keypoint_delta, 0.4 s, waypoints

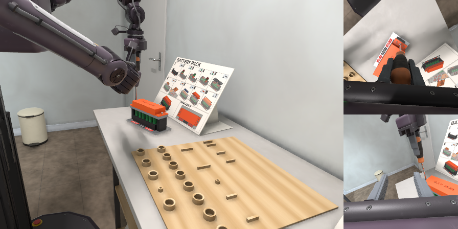R -173 137 794, -25 9 96, 94 26 22, 52. L -148 150 990, 0 100 1, 29 -1 96, 29. Base. Camera 389, 2 34 94, 100 -5 0

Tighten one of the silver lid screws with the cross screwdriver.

R500500500 L500504500497499470503499531 B500500500
